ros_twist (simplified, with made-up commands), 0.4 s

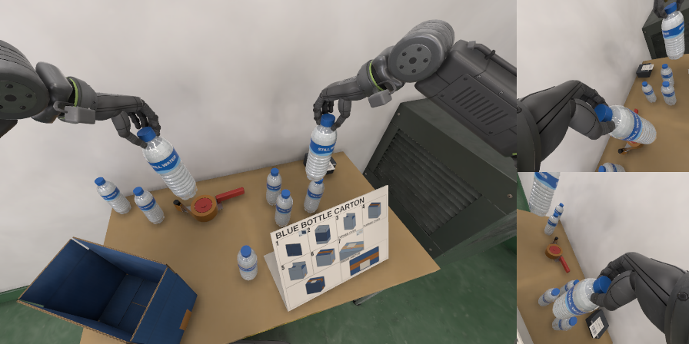R 555 -162 514, 8 2 -100, 66 75 6, 22, tips 13 22 104, 18 56 105, 3 57 105, -10 50 102, -23 53 92. L 475 218 533, 8 -13 -99, -93 34 -13, 22, tips 13 -22 104, 18 -56 105, 3 -56 105, -10 -53 102, -23 -55 92. Base. Head 1 47. Camera 143 -16 792, 68 2 -74, 2 -100 -1

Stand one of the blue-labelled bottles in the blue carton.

right_twist: {linear: {x: -0.007, y: 0.026, z: 0.006}, angular: {x: -0.02, y: -0.01, z: 0.00}}
right_gripper: {position: 0.007}
right_thumb: {thumb_x: 0.000, thumb_y: 0.000, thumb_z: 0.000}
right_index: {index_x: 0.000, index_y: 0.000, index_z: 0.000}
right_middle: {middle_x: 0.000, middle_y: 0.000, middle_z: 0.000}
right_ring: {ring_x: 0.000, ring_y: 0.000, ring_z: 0.000}
right_little: {little_x: 0.000, little_y: 0.000, little_z: 0.000}
left_twist: {linear: {x: -0.007, y: 0.026, z: -0.002}, angular: {x: -0.02, y: -0.01, z: 0.00}}
left_gripper: {position: 0.007}
left_thumb: {thumb_x: 0.000, thumb_y: 0.000, thumb_z: 0.000}
left_index: {index_x: 0.000, index_y: 0.000, index_z: 0.000}
left_middle: {middle_x: 0.000, middle_y: 0.000, middle_z: 0.000}
left_ring: {ring_x: 0.000, ring_y: 0.000, ring_z: 0.000}
left_little: {little_x: 0.000, little_y: 0.000, little_z: 0.000}
cmd_vel: {linear: {x: -0.109, y: 0.221}, angular: {z: 0.500}}
head: {pan: 0.00, tilt: 0.00}
